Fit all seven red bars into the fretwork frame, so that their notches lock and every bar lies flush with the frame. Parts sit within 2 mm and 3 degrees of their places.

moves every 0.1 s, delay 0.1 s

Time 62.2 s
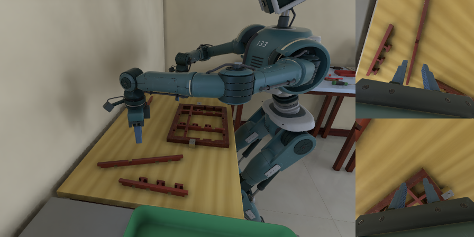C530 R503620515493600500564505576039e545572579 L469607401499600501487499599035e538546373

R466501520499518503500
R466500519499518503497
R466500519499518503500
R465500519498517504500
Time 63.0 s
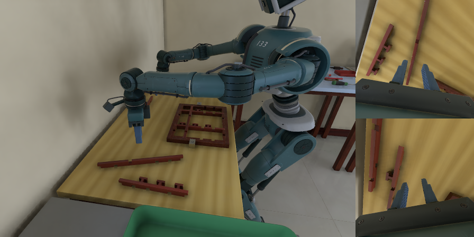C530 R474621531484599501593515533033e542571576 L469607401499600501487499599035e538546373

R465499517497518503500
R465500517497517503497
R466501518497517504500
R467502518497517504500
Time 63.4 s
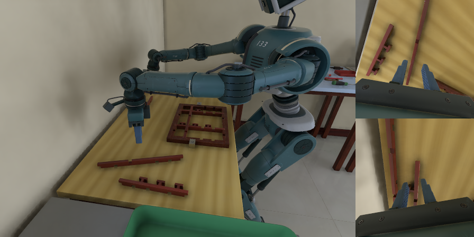C530 R460621539480598501598520508030e538570570 L469607401499600501487499599035e538546373

R469505518497516504500
R472509516498514504500
R477516512499510503500
R483521506499505501500
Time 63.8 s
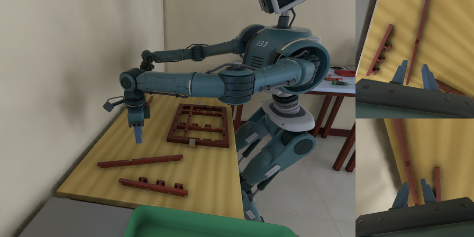C530 R448625546476597502596524487030e534569562 L469607401499600501487499599035e538546373

R490522502
R494519500500501501500
R497515500
R498511499
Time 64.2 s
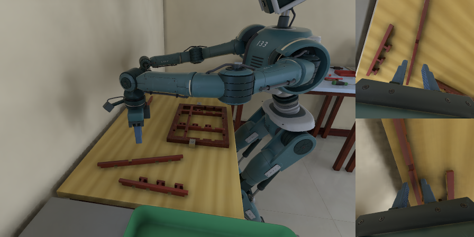C530 R445633546476597502596524484030e532571556 L469607401499600501487499599035e538546373

hold
hold
hold
R500502500500500500490
R500502500500500500470
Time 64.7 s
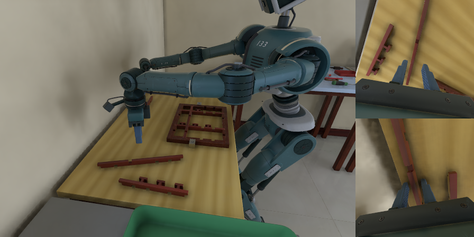C530 R445634546476597502596524485030e532571556 L469607401499600501487499599035e538546373

hold
hold
R500501500
hold
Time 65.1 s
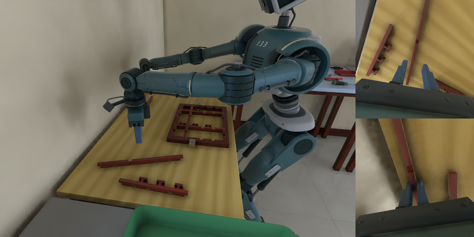C530 R445634546476597502596524485011e532572556 L469607401499600501487499599035e538546373

hold
R501495500
R503489500
R505480500
R508476498
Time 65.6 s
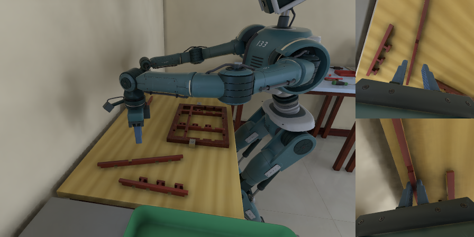C530 R447629546475597502596525485011e533571559 L469607401499600501487499599035e538546373

R514475493
R520479489500500498500
R525488484
R529495479499500498500
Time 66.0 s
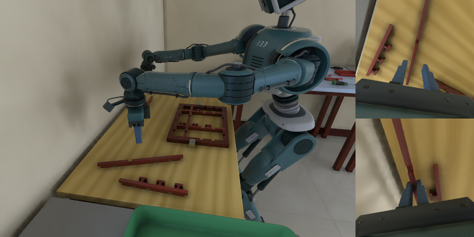C530 R454621541477597502596524485011e536569567 L469607401499600501487499599035e538546373

R533499478499500497500e511510513
R533498477499500497500
R532500475500500497500
R531500474500500497500
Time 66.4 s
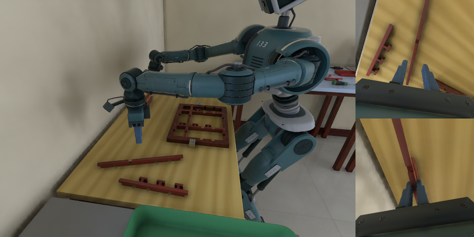C530 R467621532480598502597520484011e540573572 L469607401499600501487499599035e538546373

R532501474499500497500
R532500475
R533500475499500498500
R532500475500500497500
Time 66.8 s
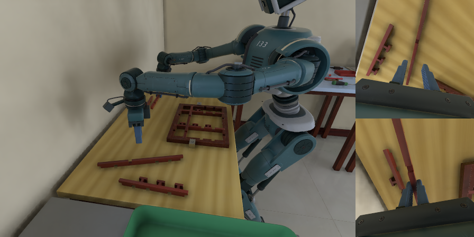C530 R481621521482598501597518484011e542575573 L469607401499600501487499599035e538546373

R532500474500500497500
R533499474500500497500
R532499476499500497500
R531501477
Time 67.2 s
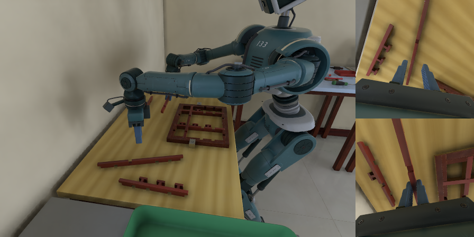C530 R495620510486599500598514484011e542577571 L469607401499600501487499599035e538546373

R531501478499500498500
R532499477500500497500
R532499477500500497500
R532500477500500498500e494499490
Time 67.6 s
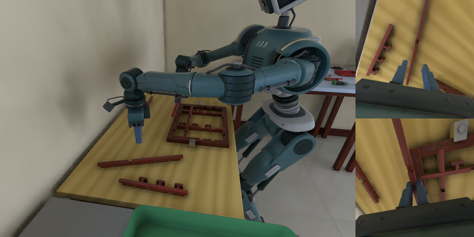C530 R508620500489599500598511484011e541580567 L469607401499600501487499599035e538546373

R531501477499500498500e492494491
R531500476499500497500e490491489
R532500476e489493485
R532498476500500498500e488492483
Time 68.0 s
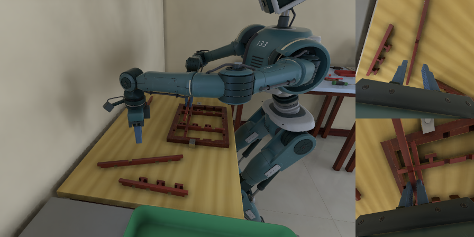C530 R521621490492600499598508484011e537577563 L469607401499600501487499599035e538546373

R532499476500500497500e489496480
R532498475499500497500e490497478
R532498475499500498500e489494476
R532499476499500498500e491498474
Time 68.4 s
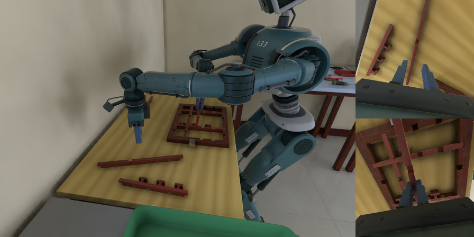C530 R535620480495600499599504483011e532575553 L469607401499600501487499599035e538546373

R531501476500500497500e493501473
R528505478e492495474
R521510483e495498480
R514514490499500499500e500505489
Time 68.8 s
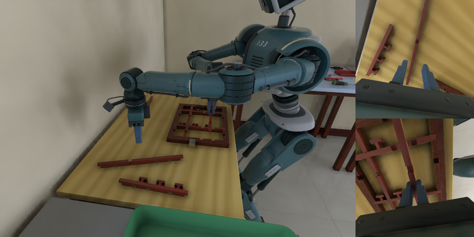C530 R547623470498600499599502483011e529575543 L469607401499600501487499599035e538546373

R508515495
R503513498
R501509499
R500505500
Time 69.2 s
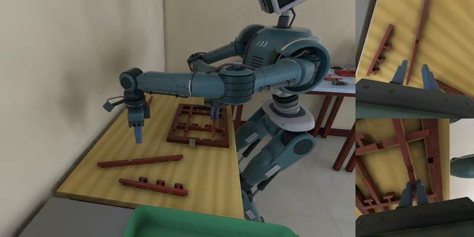C530 R548628469499600498599501483011e530578542 L469607401499600501487499599035e538546373

hold
hold
R500500500
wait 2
R499501500501500499500
R499502501
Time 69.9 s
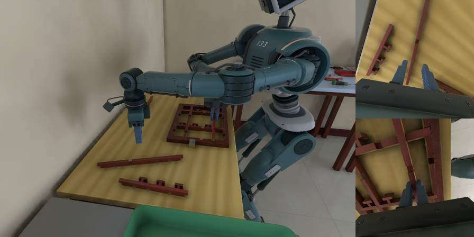C530 R548628469499600498599501483011e530578542 L469607401499600501487499599035e538546373

R499503501
R500504501
R500505501
R500505500
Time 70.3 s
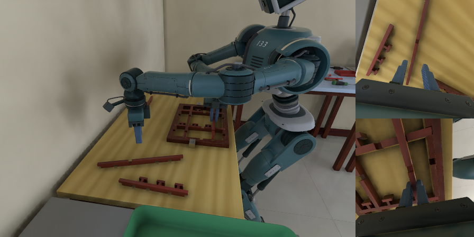C530 R548630470499600499599500483011e531578542 L469607401499600501487499599035e538546373

R501504500
R501503500
hold
hold
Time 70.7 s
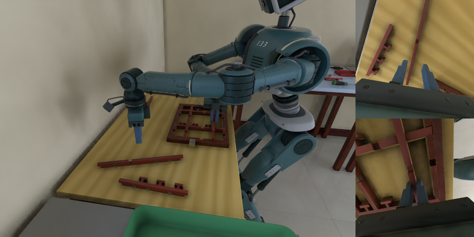C530 R548631470499600499599500483011e531579542 L469607401499600501487499599035e538546373

R500500500
R500501500
R500502500
R499503499
hold
R500501499
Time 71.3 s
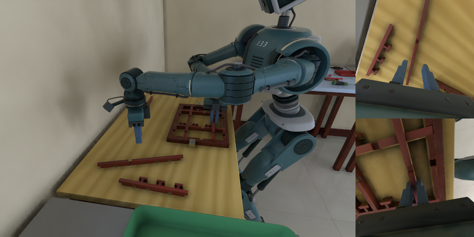C530 R548632470499600499599500483011e531579542 L469607401499600501487499599035e538546373

R500501500
R500502500
R500503500
R500504500
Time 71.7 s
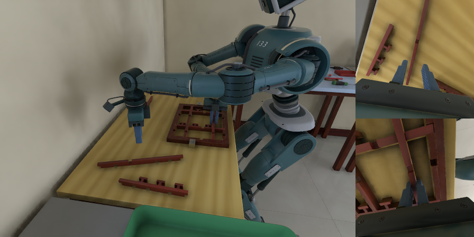C530 R548633469499600499599500483011e531580542 L469607401499600501487499599035e538546373

R500503500
R500503500
R500503500
hold
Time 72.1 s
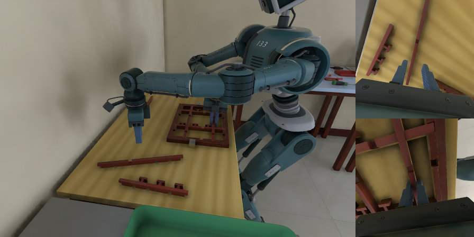C530 R548634469499600498599500483011e531580542 L469607401499600501487499599035e538546373

R499502501
R499502501
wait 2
R500501500
R500501500501500500515
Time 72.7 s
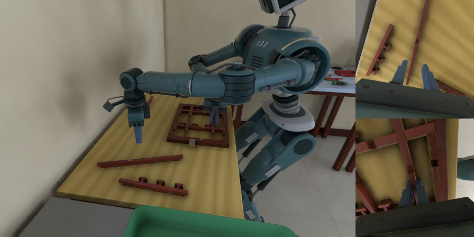C530 R548634469499600498599500483011e532581543 L469607401499600501487499599035e538546373

R500501500501500500514
hold
hold
hold
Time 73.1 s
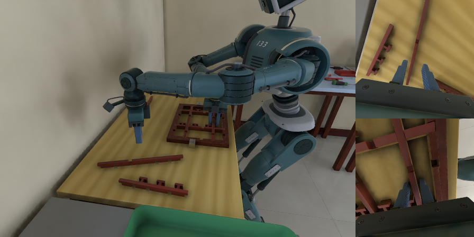C530 R548635469499600499599500483025e532581542 L469607401499600501487499599035e538546373

hold
R500494501
R499486501
R498477501
